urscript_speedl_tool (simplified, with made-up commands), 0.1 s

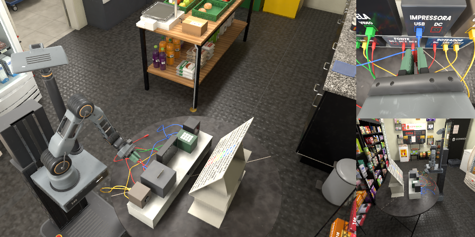R -223 1360 1002, 75 50 -43, -41 -15 -90, 12. Base. Camera 1535, 1 72 70, 100 -1 0

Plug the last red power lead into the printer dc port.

speedl(in_tool([0.002, 0.114, 0.067, -0.32, -0.02, 0.10]), a=5)
rq_move(254)
set_base([0.000, 0.000, 0.00])
